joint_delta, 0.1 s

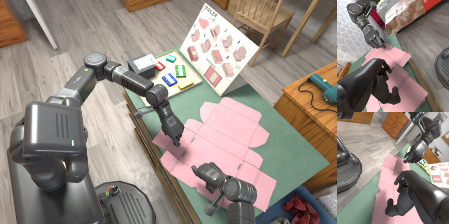R joints 91 51 -84 102 114 -64 -55, 464 -132 47, 0 4 -100, -15 99 4, 28, tips 16 17 108, 16 77 109, 6 43 74, -9 40 66, -22 39 59. L joints 91 49 -85 113 98 -53 -24, 446 84 48, 0 -5 -100, -13 99 -4, 27, tips 16 -18 108, 16 -76 110, 6 -44 74, -10 -40 66, -21 -39 60. Torso joints 155. Base. Camera 241 -258 876, 27 48 -84, 87 -49 0

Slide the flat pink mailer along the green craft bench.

R510418511326546360314510t499493506i499507505m500500499r500500500l500500500 L531413463500336518771510t500506506i500493506m500500499l501500500 B500500500
